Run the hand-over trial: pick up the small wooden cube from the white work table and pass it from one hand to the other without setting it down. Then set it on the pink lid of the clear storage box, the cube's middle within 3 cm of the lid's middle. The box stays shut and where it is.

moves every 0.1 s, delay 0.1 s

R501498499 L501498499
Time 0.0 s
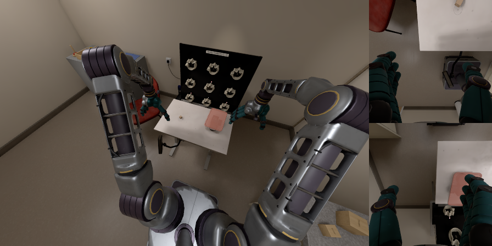C553 R628694397500600500407500538202t500381732i537616735m500616735r463616735e603555300 L440706429500600500593500463202t500620732i537383734m500383734r463383734e444548342

Li500497499r500497499
Li500483493r500483493
R500499498 Li500472487r500472487
Li500463478r500463478
hold
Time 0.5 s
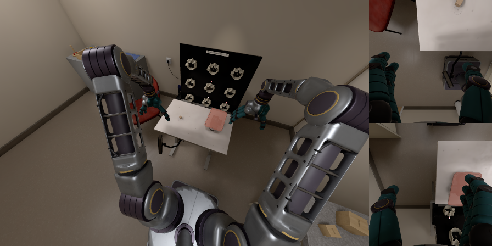C553 R628694397500600500407500538202t500381732i537616735m500616735r463616735e603555300 L440706429500600500593500463202t500620732i537362725m500383734r463362725e444548342

L500498498i500480485r500480485
hold
hold
Li500499499r500499499
Ri500504499r500504499
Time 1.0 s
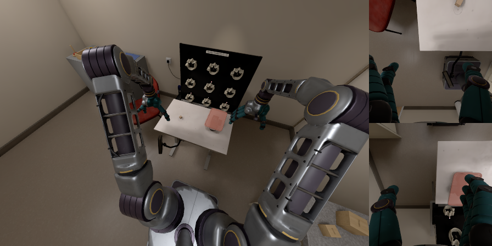C553 R628694397500600500407500538202t500381732i537616735m500616735r463616735e603555300 L440706429500600500593500463202t500620732i537336707m500383734r463336707e444548342

Ri500517493r500517493
Ri500528487r500528487 Li500498498r500498498
Ri500537478r500537478
Ri500527482r500527482
Ri500519485r500519485
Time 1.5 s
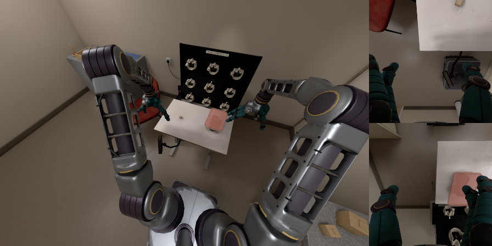C553 R628694397500600500407500538202t500381732i537650718m500616735r463650718e603555300 L440706429500600500593500463202t500619732i537338709m500383734r463338709e444548342

Ri500510491r500510491
Ri500506495r500506495
Rt500501500 Li500498498m500501500r500498498
R498500499501500502500t500506500m500494500 L504498501500501500500t500494500m500506500
R495501499502500505500t500512500m500489500 L508499505500502500500t500488500m500512500
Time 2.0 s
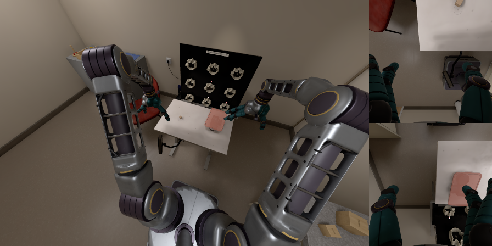C553 R627694397500600500407500537202t500381732i537665706m500616735r463665706e603555300 L440706429500600500593500463202t500619732i537338709m500384735r463338709e444548342

R491502500504500509500t500511500m500489500 L515501510500503500500t500489500m500512500
R488504501506501513500t500510499m500489499 L521503514500504500500t500491500m500511500
R485505501507501516500t500507499m500489499 L525505516500506501500t500493500m500511500
R483506501508501518500t500506500m500489500 L526505519501507501500t500494500m500511500
R482506501509501519500t500506500m500488500 L527506519501506500500t500494499m500511499
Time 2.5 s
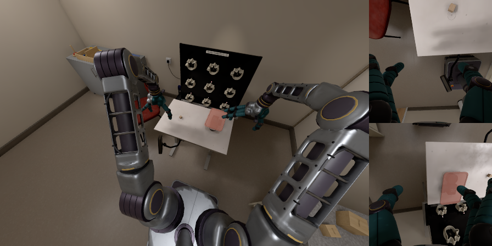C553 R620696398481598508409480537172t500397732i537664706m500597734r463664706e611557296 L449709436500600499590500456173t500604733i537339710m500403735r463339710e448552347

R482506501509501519500t500507500m500487500 L526506519501506500500t500493499m500511500
R481506502509501519500t500508500m500488500 L527507519501506500500t500492499m500512500
R481506502509501519500t500508500m500488500 L527508519501507500500t500492500m500513500
R481507501508501520500t500509500m500487500 L527509519501506499500t500491500m500512500
R481507501508501520500t500509500m500488500 L526510520502506499500t500491500m500512500
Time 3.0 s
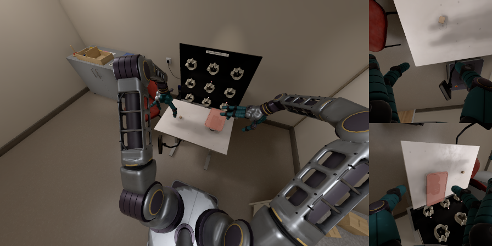C553 R609700400453586521421449533144t500407732i537664706m500579734r463664706e627565289 L462713447500600499584500446144t500593732i537339710m500421734r463339710e455561355

R481508502509501520500t500510500m500488500 L526510519502506500500t500490500m500512500
R481508502509502520500t500510499m500488500 L526511518502507500500t500490500m500512500
R481508502509502520500t500510500m500488500 L525512518502506500500t500490500m500512500
R480507502509501519500t500510500m500488500 L524514518501506499500t500490500m500512500
R479508502509501519500t500511500m500488500e528550496 L524516518501506499500t500490500m500512500
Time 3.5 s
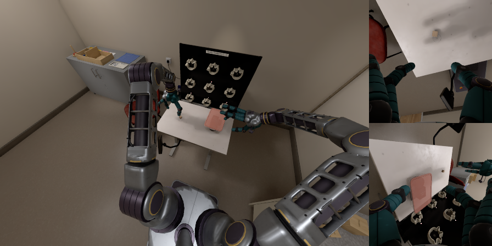C553 R598704403430563532442423525112t500420732i537664706m500560734r463664706e643581284 L476720457499600499577500437113t500580732i537339710m500439734r463339710e462571363

R479508502508501519500t500511500m500488500 L522518517502506499500t500490500m500512500
R479509502508501520500t500510500m500488500 L521520516502506500500t500490500m500510500
R479508502509502520500t500512500m500495500 L520521515502506500500t500489500m500505500
R479509503509502519500t500512500m500495500 L519524513501507500500t500488500m500504500
R478508503509502519500t500512500 L515527511501507499500t500488500m500502500
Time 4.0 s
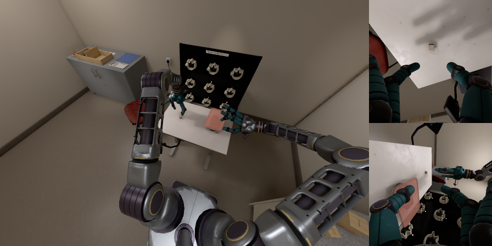C553 R587708405415533540469406513081t500436732i537664706m500545734r463664706e655606282 L487730466499600499570500428084t500566732i537339710m500453735r463339710e469585371

R479508503508501518500t500512500 L511528508502505499500t500488500
R481508502507502517500t500512500 L507527506t500488500
R484505501506502514500t500501500m500498500 L505521503t500498499i500497497m500505499r500497497
R488504500505502511500t500505499i500495504m500489498r500495504 L501516501t500491498i500501501m500517496r500501501
R492501500503501507500t500503500i500499500m500501500r500499500 L500509499t500496500i500497497m500499500r500497497
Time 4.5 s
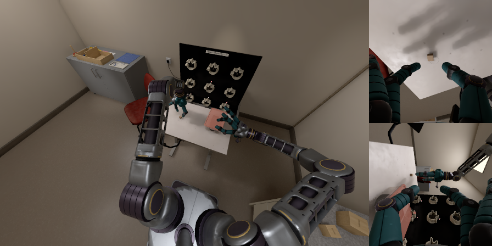C553 R577711406410504543496400501065t500449732i537664706m500542734r463664706e660635281 L492744470500600499565499424066t500552732i537340710m500457734r463340710e473599375

Rt500505500i500501499r500501499 Lt500492499i500498498m500505499r500498498
Rt500501500i500503498m500504501r500503498 Lt500499501i500495495m500490502r500495495
Rt500503500i500502499m500502500r500502499 Li500494494r500494494
Rm500501500 Li500494494r500494494
Li500496496r500496496
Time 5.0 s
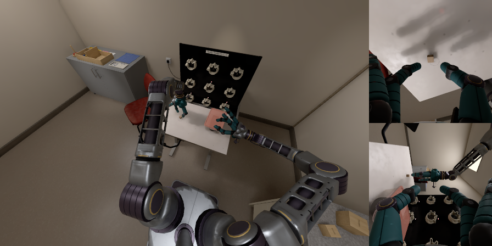C553 R576711407410500544500400500061t500453732i537665706m500542734r463665706e660641281 L492746470500600500565500424062t500547732i537341711m500456734r463341711e473600376

hold
R499497499 L499497498i500496496r500496496
Li500496496r500496496
L499497499i500496496r500496496
R499498499 L499498499i500496496r500496496
Li500496496r500496496
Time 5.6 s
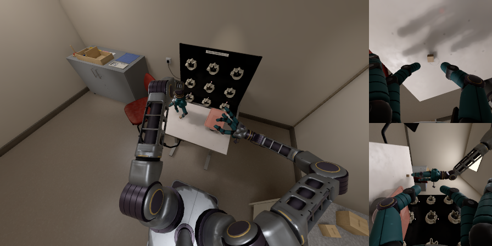C553 R576711407410500544500400500060t500454732i537665706m500543734r463665706e660641281 L492746470500600500565500424064t500548732i537344714m500455734r463344714e473599376

L499500499t500497500i500491492m500503500r500491492
L500506500500498500500t500491500m500508500
L500513500500497500500t500499500i500491492m500501500r500491492
L500520499500495500500t500496499i500496497m500505499r500496497
L500523499500495500500t500498500i500496496m500502500r500496496
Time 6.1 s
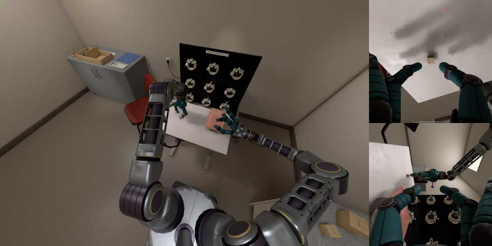C553 R576711407410500544500400500060t500454732i537665706m500543734r463665706e660641281 L492750470500600500567500426055t500543732i537340711m500459734r463340711e473602376

L500521499t500495500i500496496m500504500r500496496
L500517499m500503501
L500511500t500496500m500504500
L500508499t500499500m500502500
Lt500495499i500506505m500507498r500506505
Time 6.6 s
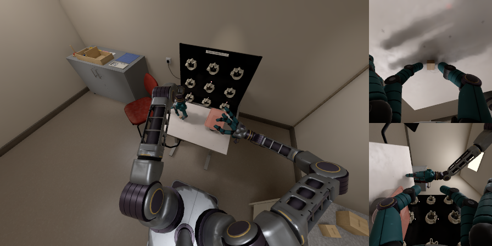C553 R576711407410500544500400500060t500454732i537665706m500543734r463665706e660641281 L492760470500600499570499429045t500538732i537336707m500464734r463336707e474611378

Lt500499500i500500501m500501500r500500501
L499499499t500496499i500503503m500505499r500503503
Lt500495499i500510508m500506499r500510508
Lt500493498i500510508m500510497r500510508
Lt500493498i500510508m500510497r500510508
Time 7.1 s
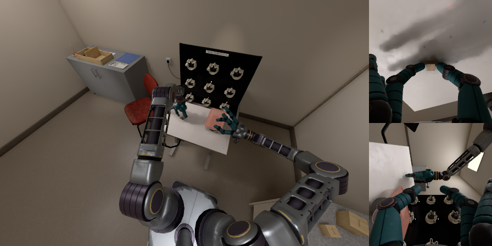C553 R576711407410500544500400500060t500454732i537665706m500543734r463665706e660641281 L492760470500600499570500429034t500534731i537344713m500471733r463344713e474611378

Lt500494499i500510507m500508498r500510507
Lt500495499i500511507m500505499r500511507
Lt500495500i500511507m500504500r500511507
Li500511507m500505499r500511507
Li500511506m500506499r500511506
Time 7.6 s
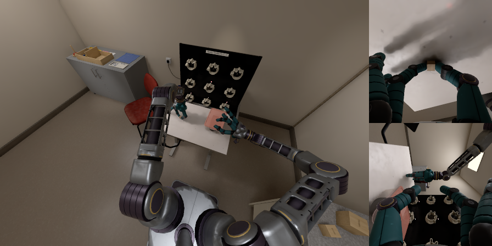C553 R576711407410500544500400500060t500454732i537665706m500543734r463665706e660641281 L492760470500600500570500429021t500528730i537359724m500478731r463359724e474611378

Lt500495499i500510505m500507498r500510505
Lt500494499i500507504r500507504
Li500507503m500507498r500507503
L500496499i500506502r500506502
R500499498 L500488498t500494498i500503501m500508498r500504501
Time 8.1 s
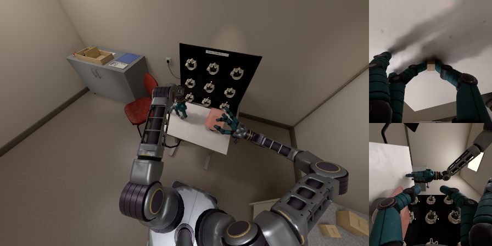C553 R576711407410500544500400500060t500454732i537665706m500543734r463665706e660641281 L492760470500600500570500429021t500527731i537373731m500478732r463373731e474611378

L500478498501500499500i500501500
R499498499 L501470497501502495500t500494498m500509497
R496498500 L502469494501505491500
R494498502 L502470493502507487500
R493498502 L504471491502508484500
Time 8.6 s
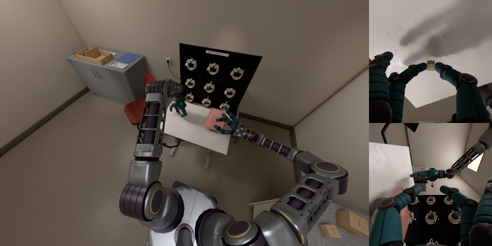C553 R575711407410500544500400500060t500454732i537665706m500543734r463665706e660641281 L493749469508600502566496425020t500527731i537376732m500478732r463376732e469601376

R493498502 L505472490502509483500
R493499501 L507473489502509482500
R493499501 L509475488502509482500e448501494
R494498501 L510476487502509482500
R494498502 L511477485501509481500
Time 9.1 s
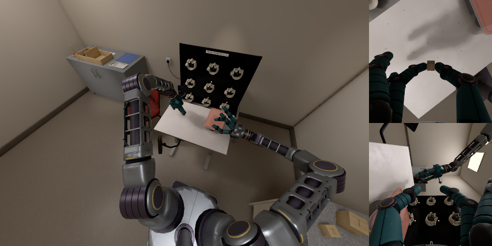C553 R572711408410500544500400500060t500454732i537665706m500543734r463665706e659641283 L498736464535594505550485415020t500527731i537376732m500478732r463376732e446590371

R494498502 L513478484501508481500
R493499501 L514481483501508481500
R494498501 L515482482502509481500
R494499501 L515484481502509481500
R494498501 L516485482502509481500
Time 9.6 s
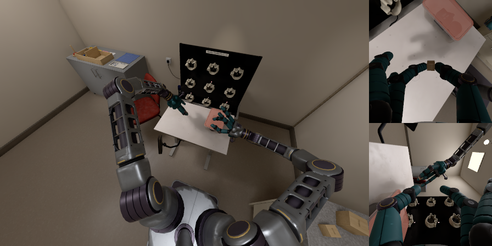C553 R569711410410500544500400500060t500454732i537665706m500543734r463665706e659642284 L506726455561579501530478407020t500527731i537376732m500478732r463376732e425593367

R494499501 L517486481502509481500
R495498502 L517487481502509482500
R494498501 L518488480502509482500
R494498501 L519489480502509481500
R494498501 L519491480501509481500
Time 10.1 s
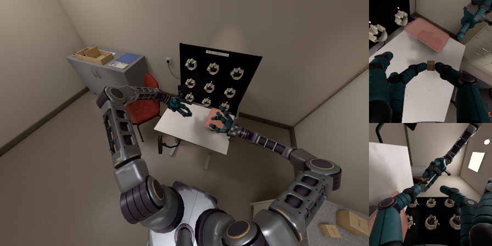C553 R566711411410500544500400500060t500454732i537665706m500543734r463665706e658642285 L515719446580559493508478403020t500527731i537376732m500478732r463376732e411605365

R495498502 L518492480502509482500
R495498502 L520492480502509482500
R494498501 L520492479502509482500
R494498501 L520494479502509482500
R494498501 L521494480502509482500
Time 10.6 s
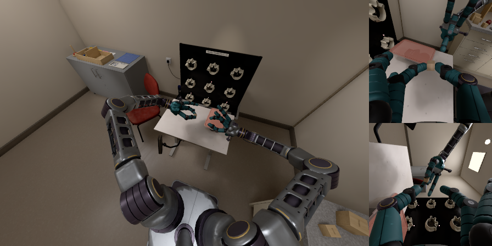C553 R563711412410500544500400500060t500454732i537665706m500543734r463665706e657643286 L525715436592534481486484402020t500527731i537376732m500478732r463376732e405624366

R494498501 L522495479502509482500
R495498501 L521495479502509482500
R495498501e495499508 L519496481502508484500
R496498501e495499508 L517497483502507486500
R496498500e496501506 L513497486501505489500
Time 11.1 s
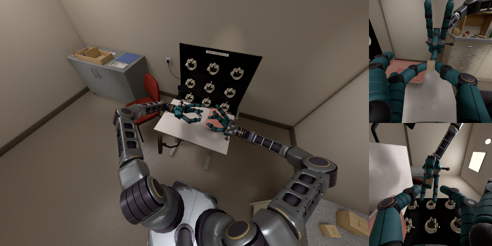C553 R560711413410500544500400500060t500454732i537665706m500543734r463665706e656643288 L535712426594509467467496406020t500527731i537376732m500478732r463376732e410645368

R497499499e498505503 L510498489500504492500
L506497494500502495500
R500499499
hold
hold
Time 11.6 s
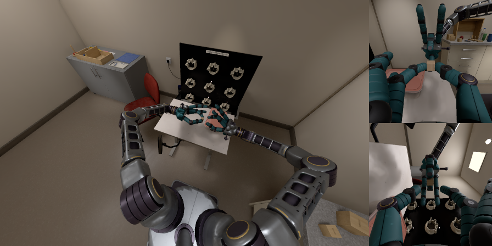C553 R559711414410500544500400500060t500454732i537665706m500543734r463664706e656642288 L539711422593500462462500407020t500527731i537376732m500478732r463376732e414654369

hold
hold
R501498498 L501498499
hold
L501498498m500510497
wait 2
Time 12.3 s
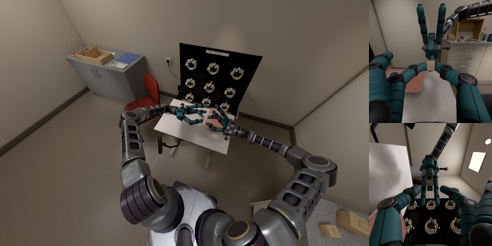C553 R559711414410500544500400500060t500454732i537665706m500543734r463664706e656642288 L539711422593500463463500407020t500527731i537376732m500478732r463376732e414654369

R499498499
R494498500t500505500m500496500
R488498502500500499500
R483498503500501499500t500505500m500496500
R481498505500502499500t500505500m500496500
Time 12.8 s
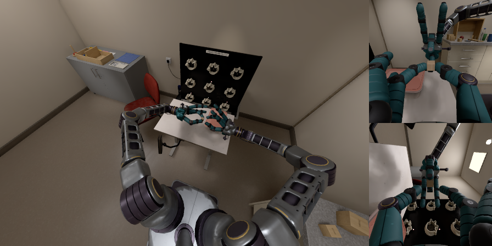C553 R555711414410501544499400500053t500458732i537665706m500539734r463664706e655642289 L539711422593500463463500407020t500527731i537376732m500478733r463376732e414654369

R483498505t500505500m500496500
R485498504m500496500
R489499503i500499501r500499501
R493499502i500499500r500499500
R497498500t500502499i500499501m500497499r500499501
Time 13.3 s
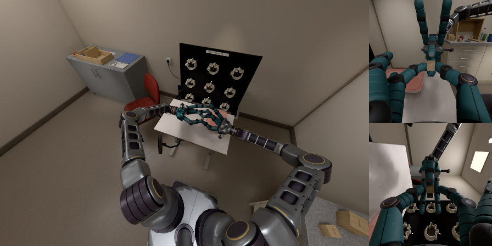C553 R548711417411501545499400500043t500463732i537664707m500534734r463664707e654644292 L539711422593500463463500407020t500527731i537376732m500478733r463376732e414654369

Rt500505499i500496503m500492498r500496503
Rt500500501i500505495m500500501r500505495
Rt500501501i500504497m500500501r500504497 L501498499
Rt500503501m500498502
R500498499t500505500m500496500
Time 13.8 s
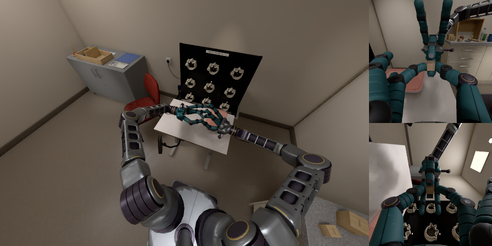C553 R547711417411501545499400500037t500466732i537665706m500531735r463665706e653644292 L539711422593500463463500407020t500527731i537376732m500478733r463376732e414654369

Rt500506500m500495500
Rt500506500m500494500
Rt500505500
Rt500505500m500495500
Rt500500499m500494500
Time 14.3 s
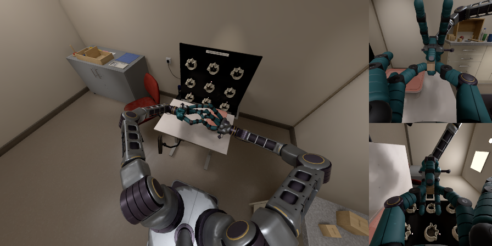C553 R547711417411501545499400500022t500473732i537662709m500524735r463662709e653644292 L539711422593500463463500407020t500527731i537376732m500478733r463376732e414654369

Rt500501499m500498499
Rt500505498i500501499m500494497r500501499
Rt500509498i500496503m500490496r500496504 Lt500494499m500511496
Rt500511496i500490508m500488495r500490508
Rt500510497i500488509r500487510
Ri500492506m500488496r500490508
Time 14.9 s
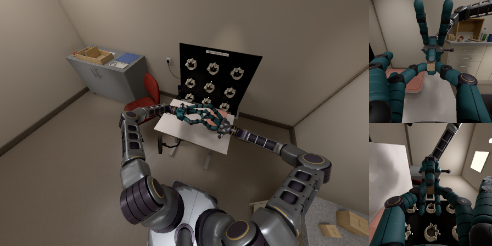C553 R547711417411501545499400500020t500474732i537654716m500522734r463657713e653644292 L539711422593500463463500407020t500527731i537376732m500479733r463376732e414654369

Ri500496503r500489507
Rr500490507
hold
Ri500499500m500487495r500492505 Lt500495498m500509497
Rr500496502 Lt500498499m500503499
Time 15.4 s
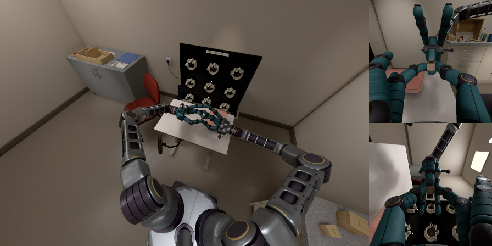C553 R547711417411501545499400500020t500474732i537643723m500522734r463641725e653644292 L539711422593500463463500407020t500527731i537376732m500479733r463376732e414654369

Lt500501500m500499500
Ri500495503r500498501 Lt500501500m500499500
Ri500492504r500496502 Lt500502500m500498500
Lt500503500m500498500
Ri500495503r500496502 Lt500505500i500493497m500495500r500493497
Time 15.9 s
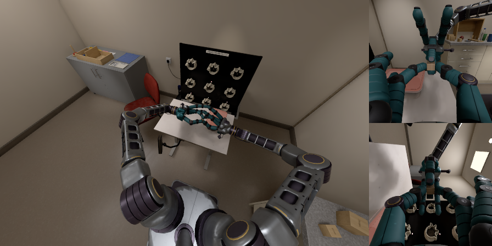C553 R547711417411501545499400500020t500474732i537637727m500522734r463635728e653644292 L539711422593500463463500407024t500529732i537376732m500477733r463376732e414654369

Ri500494503r500496501 Lt500505500i500477488m500494501r500477488
Li500473485m500494501r500473485
Ri500497501r500496501 Li500475484r500475484
R502498498500500499500i500497501r500495502 L499498499t500503500i500482487m500496501r500482487
R508498497500500498500 L492498502t500508500i500488490m500491500r500488490
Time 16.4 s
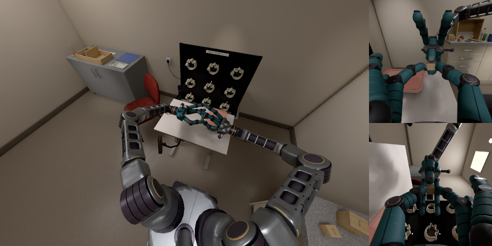C553 R547711417411501545499400500020t500474732i537628731m500522734r463629730e653644292 L539711422593500463463500407036t500534732i537349717m500470734r463349717e414654369

R516497497499500497500i500496501 L484498505t500509500i500493494m500490500
R520497498497500492500 L475498509r500496497
R521495501495499487500 L469498511i500498498r500498498
R521493506493499484500 L463498514
R521494509492499482500 L461498515
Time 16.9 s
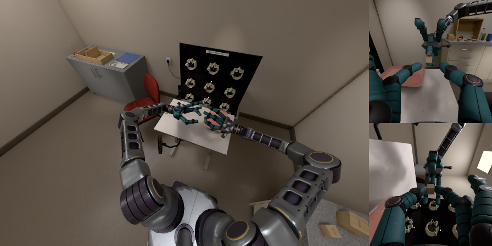C553 R555711417412512545488401504020t500474732i537624732m500522734r463625732e654633291 L529711426593500463463500407055t500543732i537337707m500460734r463336707e413654369

R522495512492499481500 L463498514r500495496
R521494514492499481500 L467498512
R519495516492499480500 L475498509r500496496
R518496517492500480500 L482498506
R517497518492500480500 L492498502
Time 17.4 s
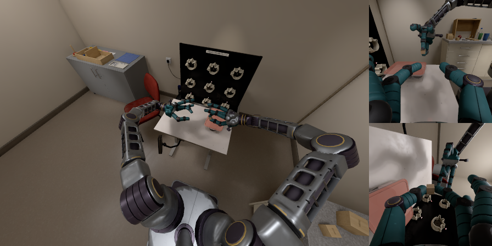C553 R566710424420544541459410517020t500474732i537624732m500522734r463625732e644605298 L511711434593500463463500407056t500543732i537336707m500459734r463335706e414657368

R517498518492500480500e453462530
R515499519492499480500e449468531
R515500519492500480500e448475531
R514503519492500479500
R513503520493500479500
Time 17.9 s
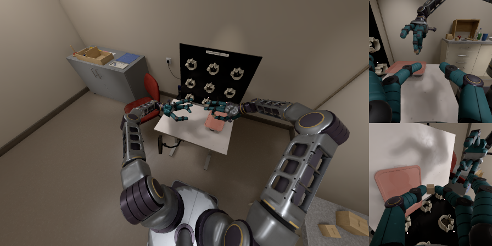C553 R575712433439572532433431528020t500474732i537624732m500522734r463625732e623588311 L509712434593500463463500407056t500543732i537336707m500459734r463336706e415659368

R511505519493500479500
R511508518493500479500
R509511518493500479500
R509514517493500479500
R506517515493501480500
